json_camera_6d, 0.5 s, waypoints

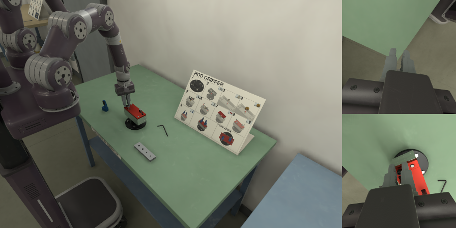R -248 -59 1187, -3 79 61, 88 -26 39, 13. L -560 -325 1232, -3 79 61, -45 53 -71, 13. Base. Camera 1602, 3 -79 -62
{"right": {"position": [-0.248, -0.059, 1.187], "rotation": [-0.467, -0.551, 0.692, 0.884, -0.264, 0.386], "gripper": 0.013}, "left": {"position": [-0.560, -0.325, 1.232], "rotation": [0.890, 0.296, -0.346, -0.455, 0.534, -0.713], "gripper": 0.013}, "base": [0.000, 0.000, 0.000]}

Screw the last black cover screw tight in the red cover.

{"right": {"position": [-0.253, -0.054, 1.181], "rotation": [-0.996, 0.027, -0.082, -0.082, -0.617, 0.783], "gripper": 0.013}, "left": {"position": [-0.560, -0.325, 1.232], "rotation": [0.890, 0.296, -0.346, -0.454, 0.534, -0.713], "gripper": 0.013}, "base": [0.000, 0.000, 0.000]}
